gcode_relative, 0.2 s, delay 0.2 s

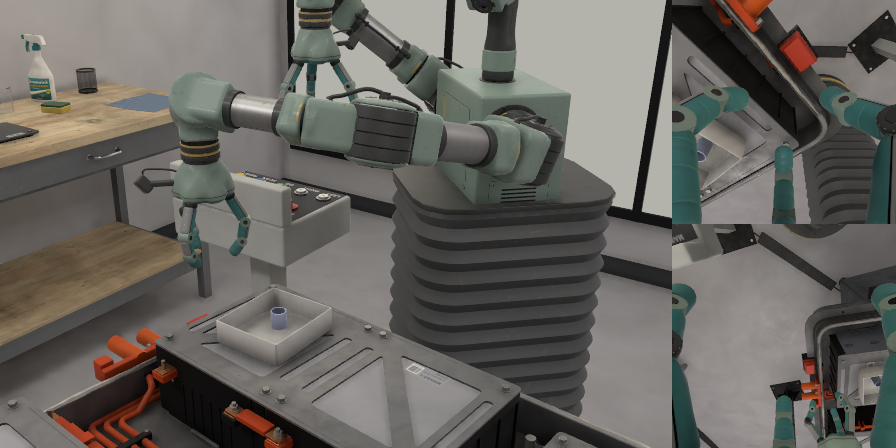R 383 9 357, 0 0 -100, 0 100 0, 142, tips 0 -82 147, 71 41 147, -71 41 147. L 595 273 199, -1 0 -100, 50 -87 -1, 65, tips 0 41 147, 35 -20 147, -35 -20 147. Camera 566 1371 681, -15 -91 -38, -99 16 0

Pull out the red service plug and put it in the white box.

T2 G91 G1 X5.4 Y-7.1 Z-20.5 A0.1 B0.2 C2.7 S75.4
T2 M100 (thumb) 0.0 1.3 0.0
T2 M100 (index) 1.0 -0.8 0.0
T2 M100 (middle) -1.0 -0.8 0.0
